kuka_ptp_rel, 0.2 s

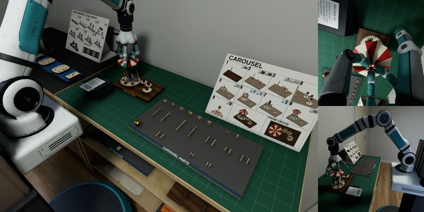R joints -12 33 88 3 59 48, 634 136 178, -2 4 -100, 80 -60 -4, 17, tips 0 -16 132, 89 -29 145, 10 13 133, -9 13 132, -88 -29 145. Torso joints 684. Base. Camera -31 -570 644, 61 45 -65, 60 -80 1

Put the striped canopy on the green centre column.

PTP_REL {A1 0.03, A2 1.20, A3 0.61, A4 0.06, A5 -1.80, A6 -0.13}
GRIP(1.3)
